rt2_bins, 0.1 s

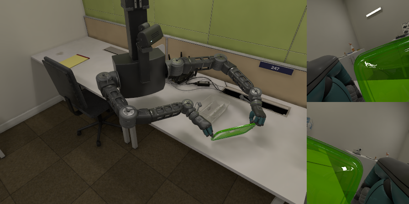R 543 244 95, 49 32 -81, 86 -2 51, 0, tips 21 44 80, 17 47 124, 6 43 74, -10 41 66. L 579 499 98, 38 -43 -82, -84 21 -50, 0, tips 21 -44 80, 19 -41 121, 6 -43 75, -10 -40 66. Base. Camera 1170 -304 955, -75 25 -61, 34 94 -4

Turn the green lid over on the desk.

0 131 128 128 126 111 128 255 128 128 128 128 128 128 128 128 128 128 128 128 131 128 128 126 111 129 255 128 128 128 128 128 128 128 128 128 128 128 128 128 128 128
